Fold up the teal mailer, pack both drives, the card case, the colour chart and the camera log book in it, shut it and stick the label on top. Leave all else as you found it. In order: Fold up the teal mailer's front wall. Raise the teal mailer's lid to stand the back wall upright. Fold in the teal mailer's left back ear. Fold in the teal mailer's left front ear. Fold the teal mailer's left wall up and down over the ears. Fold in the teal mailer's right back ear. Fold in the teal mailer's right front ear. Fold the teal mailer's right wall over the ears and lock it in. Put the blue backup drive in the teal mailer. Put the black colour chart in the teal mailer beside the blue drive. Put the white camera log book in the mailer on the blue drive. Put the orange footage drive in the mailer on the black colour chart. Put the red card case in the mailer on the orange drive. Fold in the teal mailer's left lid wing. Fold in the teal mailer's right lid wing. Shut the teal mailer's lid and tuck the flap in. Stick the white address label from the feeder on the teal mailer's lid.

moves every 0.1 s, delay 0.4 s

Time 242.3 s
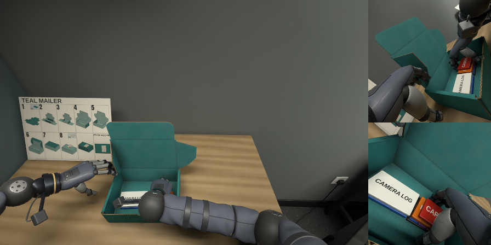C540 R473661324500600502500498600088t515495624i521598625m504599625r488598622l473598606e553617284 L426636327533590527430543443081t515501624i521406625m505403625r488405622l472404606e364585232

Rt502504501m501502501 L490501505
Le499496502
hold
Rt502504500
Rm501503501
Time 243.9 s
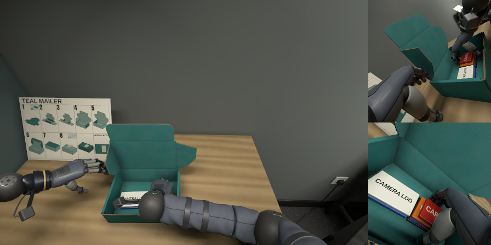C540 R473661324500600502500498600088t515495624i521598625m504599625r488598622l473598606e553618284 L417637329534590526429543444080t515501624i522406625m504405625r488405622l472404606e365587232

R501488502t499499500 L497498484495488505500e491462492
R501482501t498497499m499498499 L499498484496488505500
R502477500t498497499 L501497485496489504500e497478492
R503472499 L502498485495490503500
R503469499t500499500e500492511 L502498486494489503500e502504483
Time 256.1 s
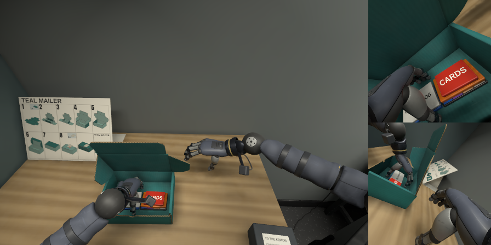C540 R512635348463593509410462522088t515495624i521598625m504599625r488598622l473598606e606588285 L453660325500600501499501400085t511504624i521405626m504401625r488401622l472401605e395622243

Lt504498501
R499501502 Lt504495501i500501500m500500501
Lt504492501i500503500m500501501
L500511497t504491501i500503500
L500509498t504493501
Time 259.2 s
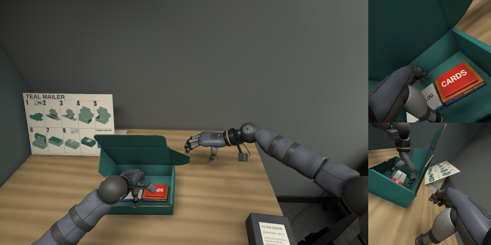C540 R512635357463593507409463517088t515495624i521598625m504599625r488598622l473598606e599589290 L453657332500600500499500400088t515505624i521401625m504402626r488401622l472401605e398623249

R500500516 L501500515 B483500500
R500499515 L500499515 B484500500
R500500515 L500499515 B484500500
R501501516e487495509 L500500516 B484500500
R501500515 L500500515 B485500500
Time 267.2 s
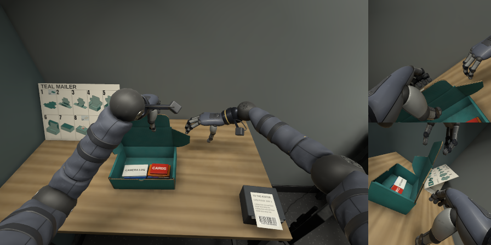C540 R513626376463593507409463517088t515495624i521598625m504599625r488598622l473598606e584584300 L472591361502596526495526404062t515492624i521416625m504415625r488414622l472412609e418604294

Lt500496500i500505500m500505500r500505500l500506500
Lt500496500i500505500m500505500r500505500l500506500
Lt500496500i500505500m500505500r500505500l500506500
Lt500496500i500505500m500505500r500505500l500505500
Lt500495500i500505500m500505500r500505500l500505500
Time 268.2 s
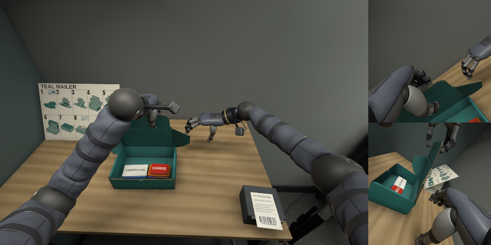C540 R513626376463593507409463517088t515495624i521598625m504599625r488598622l473598606e584584300 L473591361502596526493527404034t515480624i521432625m504431625r488430622l472431609e417604294

Lt500495500i500505500m500505500r500505500l500505500
Lt500495500i500505500m500505500r500505500l500505500
Lt500495500i500505500m500505500r499505500l500505500
Lt500495500i500506500m500505500r500505500l500505500
Lt500495500i500506500m500505500r500505500
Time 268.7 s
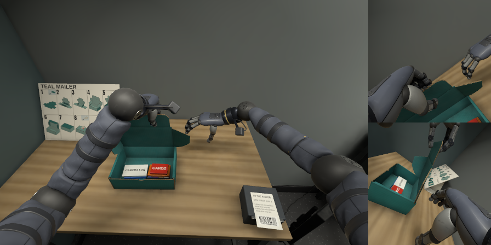C540 R513626376463593507409463517088t515495624i521598625m504599625r488598622l473598606e584584300 L473591361502596526493526404019t515473625i521439625m504438625r488438622l472439609e417604294

Lt500494500m500505500r500505500
Lt500494500
Lt500498499i500503499m500501499r500504500l500502500
Lt501482492i499512495m501505497r500505500l500505500
L500499502499500500500t504466482i498521490m501509494
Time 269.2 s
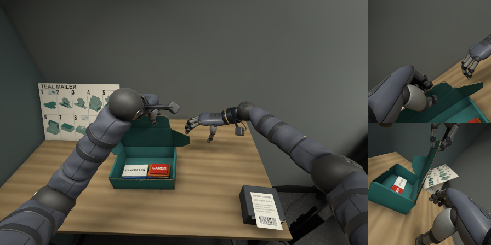C540 R513626376463593507409463517088t515495624i521598625m504599625r488598622l473598606e584584300 L473591361502596526493527404004t515465625i521446626m504446626r488445622l472446609e417604294

L500498505497500500500t506457474i497525486m501512493r501507497
L500497509495500500500t506459475r502508496
L500496512493500500500r502509496
L499496515493500500500r502508496
L499497516493500500500
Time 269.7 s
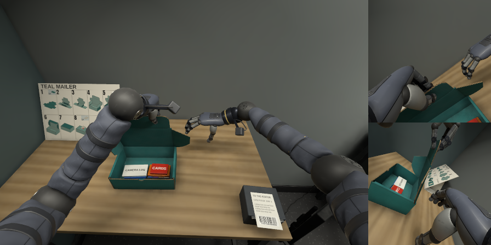C540 R513626376463593507409463517088t515495624i521598625m504599625r488598622l473598606e584584300 L473591361502597526493526404000t516462624i521449626m504449625r487451623l472450609e418603294

L500497515492500500500m500510495
L500497515492499500500
L500498515492499500500
L501499515493500500500
L501499513494500500500
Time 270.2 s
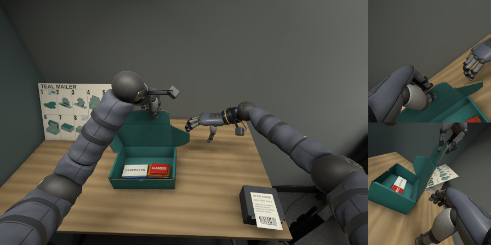C540 R513626376463593507409463517088t515495624i521598625m504599625r488598622l473598606e584584300 L472590368502599514492514401000t516461624i521449625m505450624r487451622l472451609e421598299

L501500510495500500500
L500500506497499500500
hold
hold
L500500500500500500500
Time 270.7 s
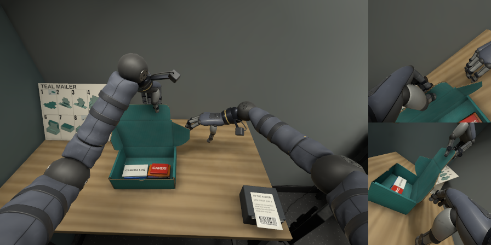C540 R513626376463593507409463517088t515495624i521598625m504599625r488598622l473598606e584584300 L473589375502600500492500400000t516461624i521449625m504450625r488452622l472451609e427590305

R500499499
L500501500
R499500498500499500500 L500502500
R498499496 L500502501
R498499495500499500500
R499500495 Lt505460476i497525487r502508495
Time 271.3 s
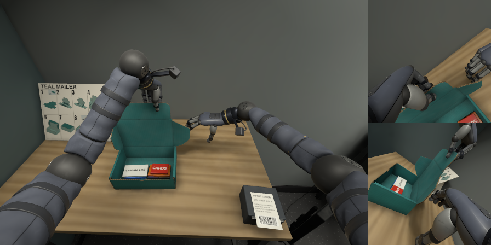C540 R513626376463593507409463517088t515495624i521598625m504599625r488598622l473598606e585584300 L473589377502600497492497400000t516461624i521449625m504450625r488452622l472451609e428589306

R499500495
R498500494
R498500492500501500500i501501500
R497501490500502500500 Lr500507496
R496501489500503500500
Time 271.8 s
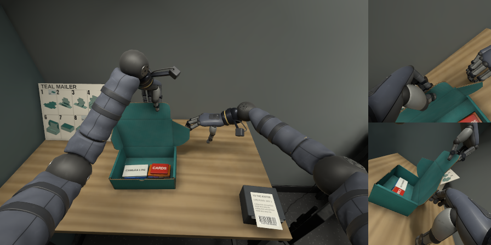C540 R512625374463593506409463516088t515495624i521598625m504599625r488598622l473598606e586584300 L473589377502600497492497400000t516461624i521449625m504450625r488452622l472451609e428589306

R495501488500503500500e513498494
R494501488500504500500
R492501488500504501500 Lr502508496
R491501488500505501500i502500501
R490501488500505501500
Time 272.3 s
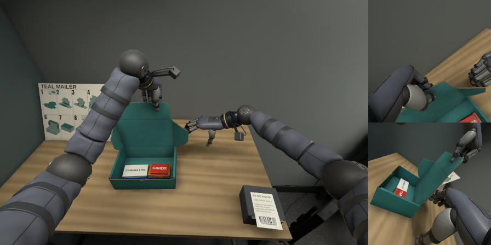C540 R511625370464593507409463519089t515495624i520599625m504599625r488598622l473598606e590585297 L473589377502600497492497400000t516461624i521449626m504450625r487452622l472451609e428589306

R490501489500506501500
R489501490500506501500i503500500 Lm500509495r503509495
R488501492501507501500
R487502492501508502500
R487502493501508502500i502502499 L499502500
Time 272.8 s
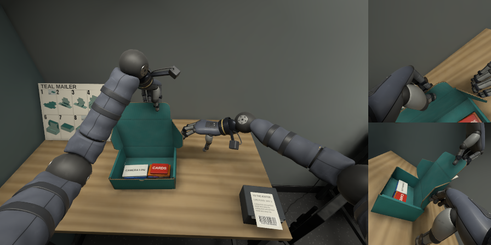C540 R507625364463592511412462527088t515495624i520598626m504599625r488598622l473598606e596584294 L473589377502600497492497400000t516461624i521449626m504450625r486452622l472451609e428589306

R487501494501508501500
R488500496501508500500i501503499
R487500496500508500500e497486507
R486500495500507501500i500504499
R486500496500507501500e494509501
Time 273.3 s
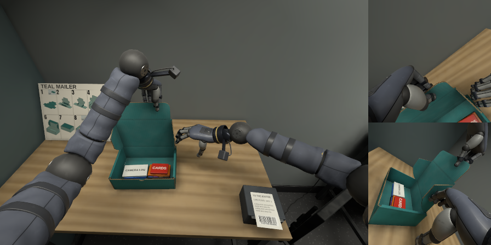C540 R501626359463591517418459539087t515495624i522596626m504599625r488598622l473598606e599582293 L473589377502600497492497400000t516461624i521450626m502450624r487452622l472451609e428589306

R487500498500507500500i500504499
R488498501500507500500
R490499501500507500500
R491500502500507500500i500504499
R491500502500506500500
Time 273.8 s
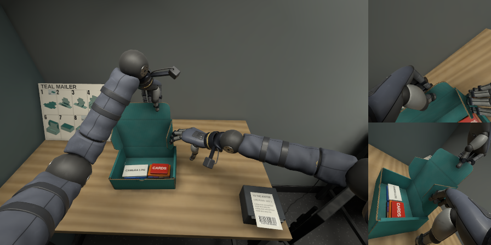C540 R495627357465591523425458550088t515495624i521598625m504599625r488598622l473598606e598580295 L473589377502600497492497400000t516461624i521449626m502450624r487452622l472451609e428589306

R492500502500506500500
R493500501500505500500 Lt504460476i497526486
R495500501500503500500i500502500
hold
Rm501502500
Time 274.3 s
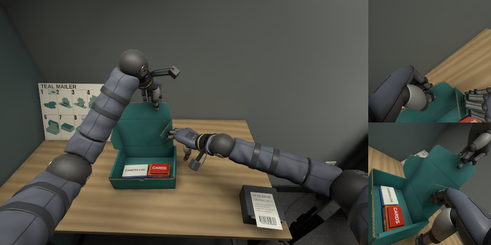C540 R490626358468591527431458559088t515495624i521599625m504598625r488598622l473598606e593589293 L473589377502600497492497400000t516461624i521449626m502450624r487452622l472451609e428589306

R499500501500500499500i500501500
Rm501503500
hold
R499500501i500501500
R499500502i500500499m501503499
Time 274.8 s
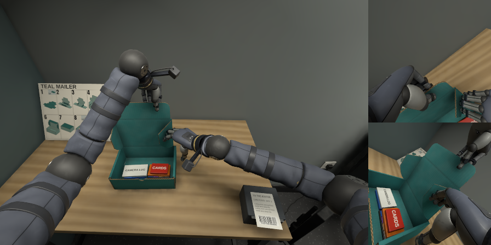C540 R488626358469591529435458563088t515495624i521600625m504597625r488598622l473598606e591593293 L472589377502600497492498400000t515461624i521449626m502450624r487452621l472451609e428589306

R499500502500498500500i500499500m501504499
hold
R501500500500498499500
R503500499500498499500
R505500498500498500500m501505499
R506500498500498500500m501505500
R507500499499498500500
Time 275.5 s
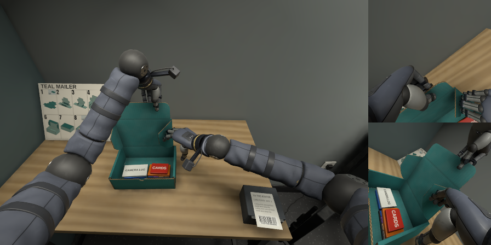C540 R488626358469590529434457562087t515495624i521599625m504597625r488598622l473598606e591592293 L472589377502600497492498400000t515461624i521449626m502450624r487452621l472451609e428589306

R508500500499498499500m500503500
R508500500500498499500
R507501500500498500500m499500500
R507501500500498500500m499497500
R506501500500498500500 Lt503460477i497526485m503510495
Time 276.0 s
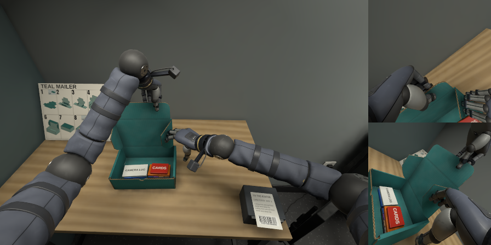C540 R490626357468591528432458560089t515495624i521598625m505600625r488598622l473598606e594590292 L472589377502600497492498400000t515461624i521449626m502450624r487452621l472451609e428589306

R507500501500497500500
R507500501m500499500
R507500502500498500500
R506500501
R507501501
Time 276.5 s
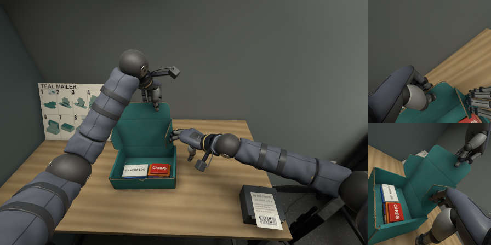C540 R494626357467591527430458557088t515495624i521598626m504600625r488598622l473598606e597587292 L473589377502600497492498400000t515461624i521449626m502450624r487452621l472451609e428589306

R507501501
R507500502
R507500503
R508500503
R506500502
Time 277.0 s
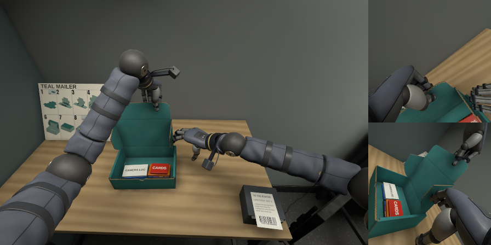C540 R498626357467591526428458555088t515495624i521598625m504599625r488598622l473598606e600583291 L473589377502600497492498400000t515462624i521450625m502451625r487452621l472451609e428589306

R504500501
hold
hold
hold
L500502499504500500500
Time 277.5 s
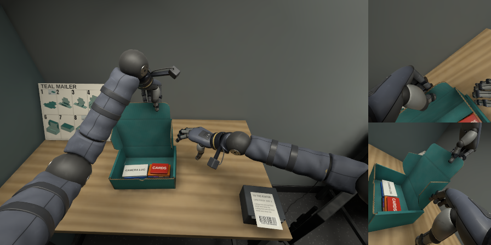C540 R502626358467591526428458555088t515495624i521598625m504599625r488598622l473598606e602581291 L473589377502600497492497400000t515462624i521450625m502451625r487452621l472451609e428589306

L500501498508500500500e491508494
L500501497509500501500
L500501497510499501500
L500501497510499500500
L500501497509500500500m503510494l501501499
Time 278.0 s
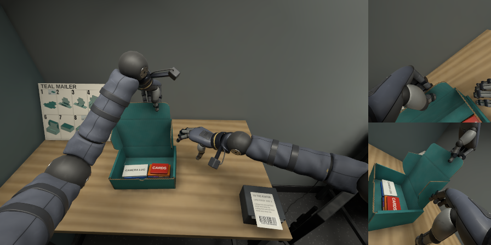C540 R502626358467591526428458555088t515495624i521598625m504599625r488598622l473598606e603581291 L473589377502600501492502400000t515462624i521450625m502451625r487452621l472451609e427590305

L501501498509500500500
L501501498510500500500
L501501497511499500500
L500502496512499501500
L500502495512500501500
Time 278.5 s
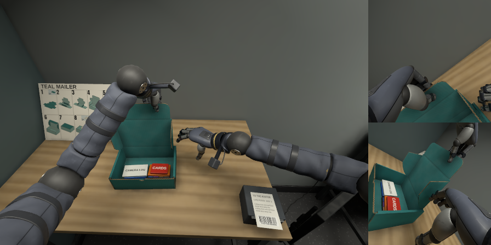C540 R502626358467591526428458555088t515495624i521598625m504599625r488598622l473598606e603581291 L473589376502598519492519402000t515461624i521450625m502451625r487452621l472451609e422595301

L500503494512500500500
R500501501 L500504493513499500500
L500505493514499500500
L500506493514500500500
L500506494513500500500
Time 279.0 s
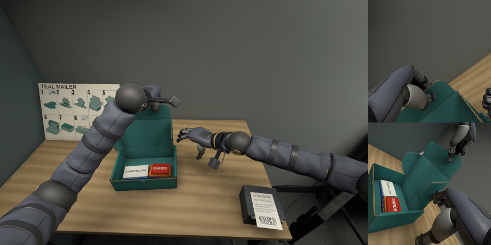C540 R502626358466591526428458555088t515495624i521598625m504599625r488598622l473598606e603581291 L473589375502592538491538408000t515461624i521449626m502451625r487452621l472451609e418601296

L500507494513499500500
L500509495513499500500t502460477i497527485m503511494r502508496l500502500e491514480
L500510494514499500500
L500511494515499500500t502461477m502509495
L500511494515500500500m499505497
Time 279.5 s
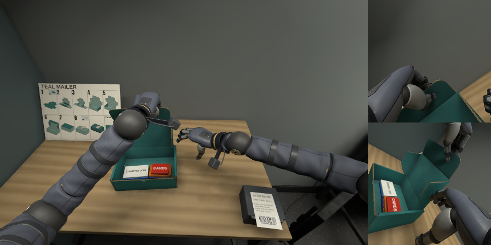C540 R502626358467591526428458555088t515495624i521598625m504599625r488598622l473598606e603581291 L473590371502580559491559420000t515461624i521449626m502451625r487452621l472451609e413609287

L499512494515500500500
L499513495515500500500i497528484m500507496l501502499
L499513495515499499500t502462478m501509495
L499513496514499499500e503515476
L499513497512500499500m500508496
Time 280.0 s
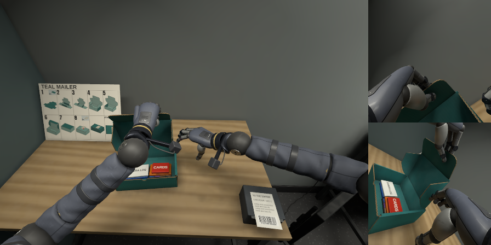C540 R502626359466591526428458555088t515495624i521598625m504599625r488598622l473598606e603581291 L473592368501562578491578438000t515460623i521449626m504450625r488452621l471451609e410617276

L499513498511500500500m499506497
L499513498511500499500
L499512499510500499500m500508496l501502499
L499511499509500499500
L499510499507500499500
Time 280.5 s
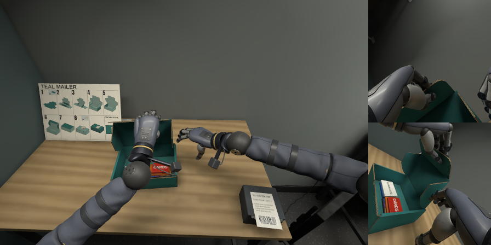C540 R502626358466591526428458555088t515495624i521598625m504599625r488598622l473598606e602581291 L473595364501540592491591460000t515460623i521449626m505450625r488452622l472451609e410624264

L499508499505500499500
L498506501503500499500
L498505502
hold
hold
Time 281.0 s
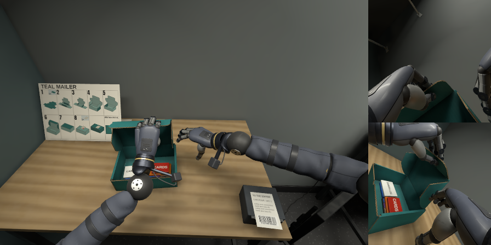C540 R502626358466591526428458555088t515495624i521598625m504599625r488598622l473598606e602581291 L473598362501524597490597476000t515460623i521449626m505450625r488452622l472451609e412628256

R499499507499497499500
R500498513499495499500 L499504502500500499500
R502496519499495499500 L499504502501500499500
R504498520499495498500e491483511 L499505502501500499500
R505496521499495498500 L499505501501500499500
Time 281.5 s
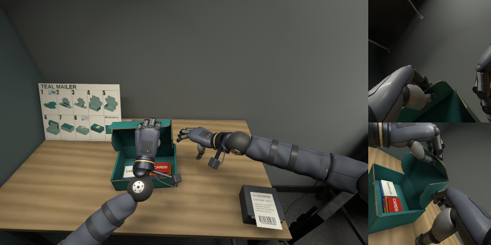C540 R502626358466591525428458555088t515495624i521598625m504599625r488598622l473598606e602581291 L473598362501522598490597478000t515460623i521449626m505450625r488452622l472452609e412628256

R504497522498493498500 L499505501501500499500t503463478r502509495l502502499
R505495529498489497500 L499506500502499500500
R504495529499487497500 L499506500503499499500
R502496524499488498500 L499507500504500499500
R499498515499489497500 L500507500504500499500
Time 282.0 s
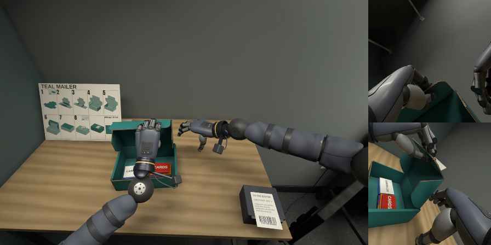C540 R504624368467592520421461548088t515495624i521598625m504599625r488598622l473598606e598572297 L473599361501519598490598481000t515460623i521449626m505450625r488452622l472452609e412628256

R495498507499490497500 L500507499504500500500
R491498503500491498500 L500506499504500500500
R487500502500492498500 L500506499503500500500
R485500502500492498500 L500507500503500499500
R483500502500493499500 L500508500504500499500t504463479r501508495
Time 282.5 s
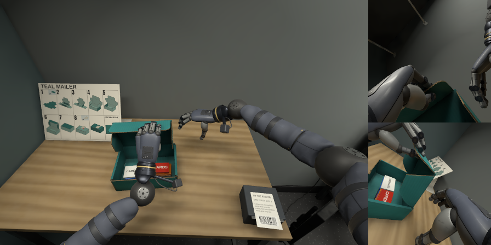C540 R505622379468594510411467531088t515495624i521598625m504599625r488598622l473598606e585578302 L474600360500512599490599488000t515460623i521449626m505450625r488452621l473452609e412628255

R483501502500494499500 L500509500504500500500
R482501501500495500500 L500508499504500500500
R481500501500496500500e480495505 L500507499504500500500
R481501500500497500500 L499507500504500500500
R483501500500497500500 L499506500r501507496l500501500
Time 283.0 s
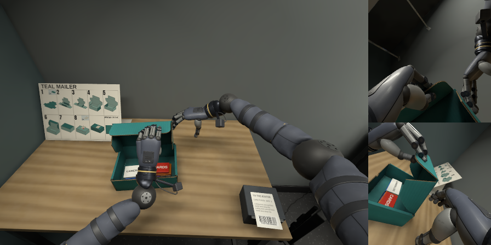C540 R498622379469595506407469517088t515495624i521598625m504599625r488598622l473598606e573577306 L474602359500504600490599496000t515460623i521449626m505450625r488452621l473452609e411628256

R487501499 L499505501501500499500
R492500500500499500500 L499504501501500499500
hold
L499503502
hold
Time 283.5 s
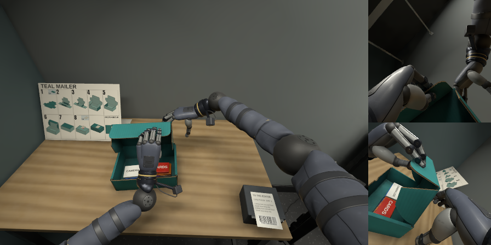C540 R488622379469595503406469511088t515495624i521598625m504599625r488598622l473598606e562576309 L474604357501497600489599503000t515460623i521449626m505450625r487452621l472452609e410627257

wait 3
R499501501
hold
R499501501
R500501501
hold
Lt502477489i499513494m500501500r500501500l499500500
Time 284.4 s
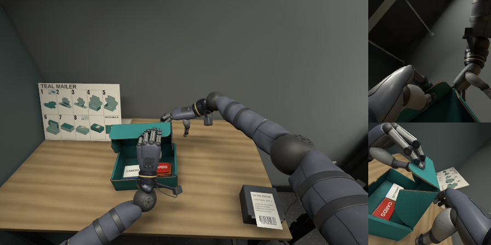C540 R487622379469595503406469510088t515495624i521598625m504599625r488598622l473598606e560576309 L474604357501496600489599504000t515461623i521449626m505450625r487452621l472452609e410627257

Lt498514500i500501500m500501500r500501500
Lt496532502
Lt493545500m500501499r501501499
Lt494538498
Lt496524496
Lt498510498i500502499r500501500
Lt499503500m500501500
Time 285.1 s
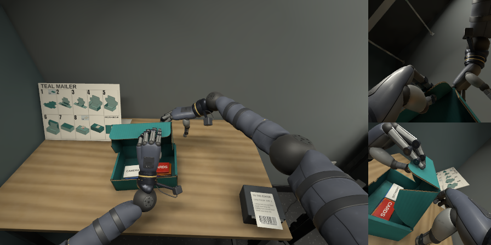C540 R487622379469595503406469510088t515495624i521598625m504599625r488598622l473598606e560576309 L474604357501496600489599504008t514471624i522448626m505449626r486451621l472452609e410627257

Lt500499501
hold
hold
Li500499500
hold
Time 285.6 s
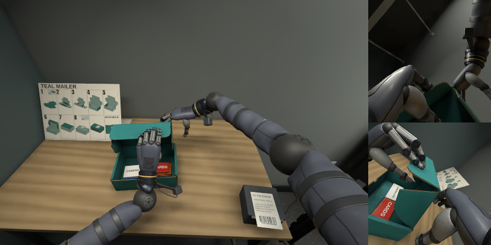C540 R487622379469595503406469510088t515495624i521598625m504599625r488598622l473598606e560576309 L474604357501496600489599504047t507511622i521449626m505449625r487451621l472452609e410627257

hold
L500503501499500500500
R500500499500499500500 L500503500498500499500
R500501498 L500504499497499499500
R500501497 L500506498496499499500
R500501496 L501507497496499499500
R500501495 L500507496495499499500
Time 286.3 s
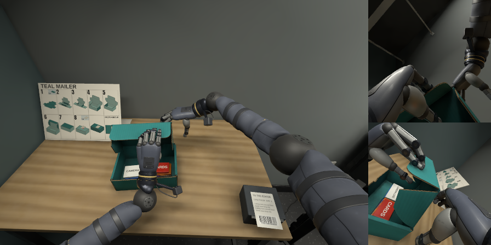C540 R487622379469595503405469510088t515495624i521598625m504599625r488598622l473598606e560576309 L474604357501497600490599503045t508509623i521449626m505449625r487452621l472452609e410627257

R500502495 L500507496495500498500
R501502495500501500500 L500507496495500498500
R501502494 L500508495494499499500
R501502493500501500500 L500509495493499499500
R501502493500502500500 L500509494493499499500
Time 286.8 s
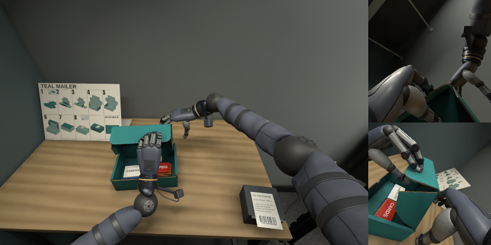C540 R487622377469595503405469509088t515495624i521598625m504599625r488598622l473598606e563576309 L474607355500504600492600496045t508510623i521450626m505449626r487452621l472452609e411628254

R500502493500503500500 L500510494493499499500
R500503493 L500510495492499499500
R500504493500502500500 L500509495492500499500m500502499
R501504493499503500500 L501509495492499498500
R500504493 L501510495491499498500i500497501m500504498
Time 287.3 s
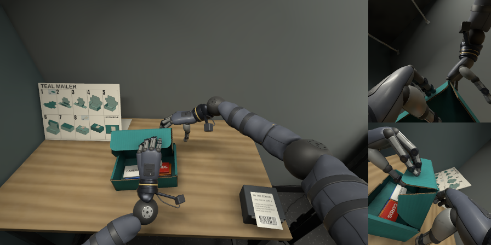C540 R487623373469595504406469512088t515495624i521598625m504599625r488598622l473598606e568578307 L474611351499514599495599486045t508510623i521450626m505449626r487452621l472452609e411630249

R501504494500502500500e509498498 L500511495490499499500i500496501
R501505493500503500500 L500511495490499499500i500498501m500502499
R500504493500503500500 L500511496491499499500i500499500
R499505493500503500500 L500511496491499499500
R499505493500503500500i500499500 L500511496491499499500
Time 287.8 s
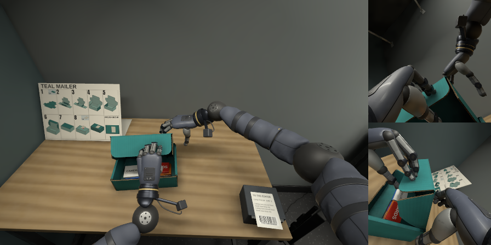C540 R487625369470595505406469516088t515495624i521599625m504599625r488598622l473598606e574579306 L475615348499528596497596472045t508510623i521451625m505448626r487452621l472452609e413632243

R500505493500503500500 L500511496492500499500
R500505494500503500500 L500511497493500499500
R501506495500502500500 L500512497493499499500
R501506495500502500500 L500512497493499499500
R501505495500503500500 L499512498494499499500
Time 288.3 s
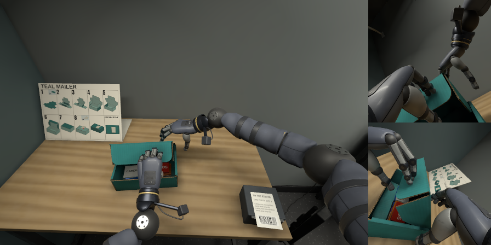C540 R487627365470595507407469522088t515495624i521599625m504599625r488598622l473598606e579579304 L475620344498543590499590457046t508510623i521449625m504448625r487452621l472452609e415633238

R500505496 L499511498495499500500
R500505496500502500500 L498511498495499500500
R500505496499502500500 L498510499
R500504497500502500500 L498509501497500500500
R499503498500502500500 L499508501498500500500
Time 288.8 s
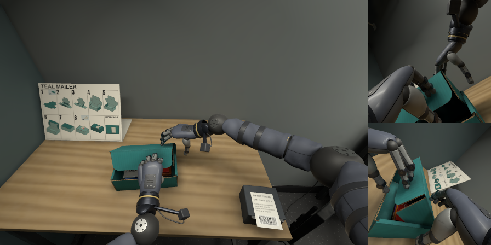C540 R488630362470595509409469526088t515495624i521599625m504599625r488598622l473598606e583579303 L475626341498552585501585448045t508509623i521449625m505450625r487452621l472452609e416633235

R499503498 L499506501
L500505501500499500500
R500502499500501500500 L499505501
hold
Ri501499500
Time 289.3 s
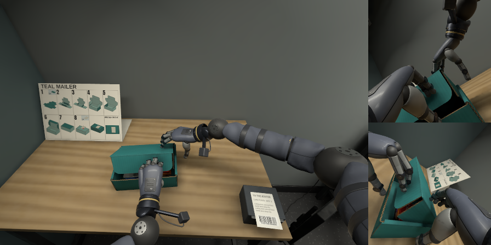C540 R487632360470595510410469530088t515495624i521599625m504599625r488598622l473598606e585579302 L475630340498556583501583444044t508509623i521451625m505450625r487452621l472452609e416633233

Ri501499501 L499502502
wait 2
R500501500 L499503502
R500502499 L499504502
R500503499 L499506502
R500503498i501498500 L499507501500500500500
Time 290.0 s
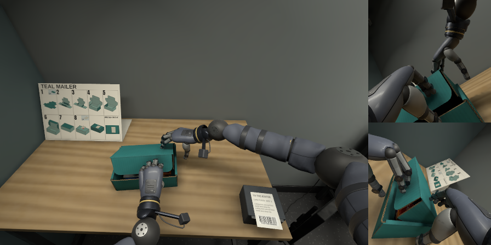C540 R487632360470595510410469531088t515495624i521599626m504599625r488598622l473598606e585579302 L475631339498556583501583444044t508509623i521451625m505450625r487452621l472452609e416633232

R500504498 L499508500
R500505498500500499500 L499508500
R500504498 L500507500
R500503498500501500500i501498500 L500506500
R500503499 L499504500
